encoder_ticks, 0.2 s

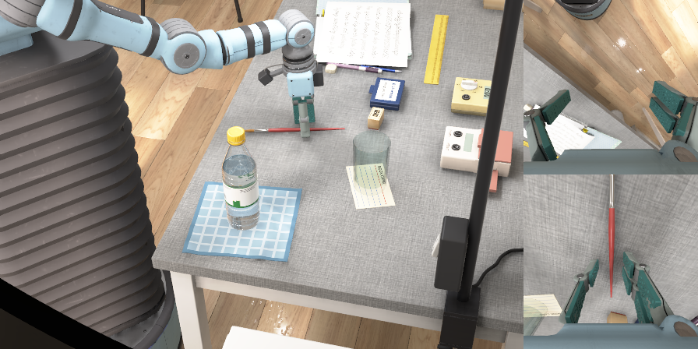R joints 49 7 40 3 -86 24, 528 -279 24, 5 -4 -100, 50 87 -1, 40. L joints 65 0 44 0 -109 0, 552 212 176, 0 0 -100, 0 100 0, 120. Torso joints 337. Camera -181 -1460 1081, 34 67 -66, 87 -49 -5
2609,2126,2498,2079,1070,2327,40,2784,2048,2552,2047,808,2048,120,337

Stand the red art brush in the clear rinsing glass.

2614,2125,2463,2078,1104,2326,40,2788,2047,2542,2047,813,2048,120,337
